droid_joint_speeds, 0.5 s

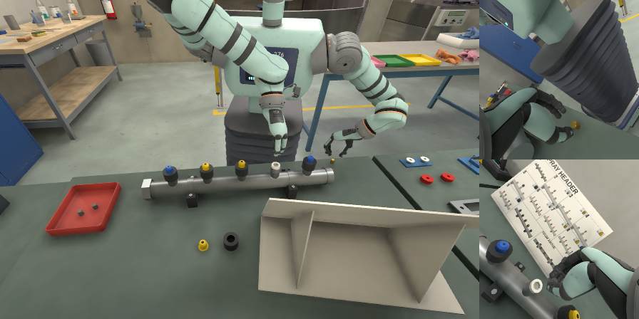R joints 129 29 -105 121 -135 71 -84, 387 61 161, 0 0 -100, 96 27 0, 5, tips 13 28 104, 20 45 105, 5 47 105. L joints -13 51 12 140 130 -116 -25, 217 273 49, 0 0 -100, 18 98 0, 24, tips 12 -21 104, 20 -58 105, 6 -58 105. Torso joints 235. Base. Camera 860 45 528, -75 -13 -65, -18 98 0

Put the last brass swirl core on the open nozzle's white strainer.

[0.02, 0.68, -0.22, 0.32, -0.02, -0.09, -0.16, 1.00, 0.000, 0.008, -0.002, -0.001, -0.005, -0.002, 0.000, -0.004, -0.002, 0.00, 0.00, 0.00, -0.01, 0.00, 0.00, -0.01, 0.70, 0.000, 0.000, 0.000, 0.000, 0.000, 0.000, 0.000, 0.000, 0.000, 0.000, 0.000, 0.000, 0.000]
